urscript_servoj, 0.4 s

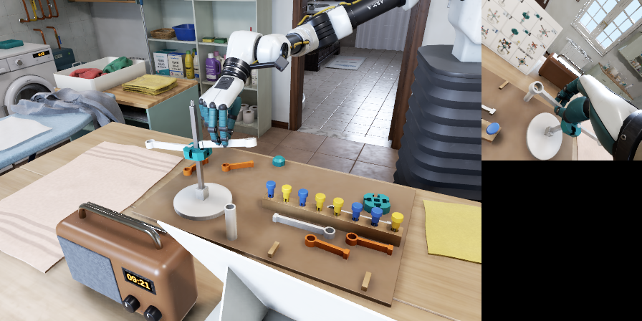R joints 12 63 76 59 -46 3, 491 -655 204, 21 -6 -98, 94 -25 22, 3, tips 16 37 124, 24 56 126, 7 55 125, -10 43 56, -22 42 51. Torso joints 463. Base. Camera 1180 -436 553, -84 -22 -49, -23 97 -4
servoj([0.2108, 1.1055, 1.3311, 1.0247, -0.8041, 0.0553])
rq_move(247)
set_thumb([0.016, 0.037, 0.124])
set_index([0.024, 0.056, 0.126])
set_middle([0.007, 0.055, 0.125])
set_ring([-0.010, 0.043, 0.056])
set_little([-0.022, 0.042, 0.051])
set_torso([0.463])
set_base([0.000, 0.000, 0.0000])

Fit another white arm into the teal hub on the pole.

servoj([0.2131, 1.0973, 1.3202, 1.0162, -0.7995, 0.0429])
rq_move(255)
set_thumb([0.018, 0.050, 0.120])
set_index([0.022, 0.049, 0.123])
set_middle([0.006, 0.049, 0.122])
set_ring([-0.010, 0.044, 0.056])
set_little([-0.021, 0.041, 0.051])
set_base([0.000, 0.000, 0.0001])
